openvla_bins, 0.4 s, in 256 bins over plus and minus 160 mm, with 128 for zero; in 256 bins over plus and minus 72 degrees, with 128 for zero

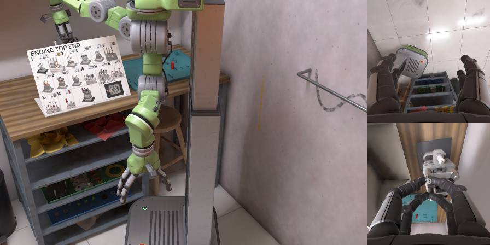R -583 -419 2016, 12 79 60, -50 -48 72, 6, tips 18 -12 146, 18 10 146, -18 5 145, -18 -4 145. L -122 209 1254, -3 84 54, -92 20 -35, 126, tips 18 74 147, 18 -74 147, -18 -74 147, -18 74 147. Base. Camera 1782, 2 -84 -54

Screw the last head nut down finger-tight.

128 128 128 128 128 128 24 128 113 133 128 147 137 128 147 137 128 109 137 128 128 128 128 128 128 255 128 128 128 128 128 128 128 128 128 128 128 128 128 128 128
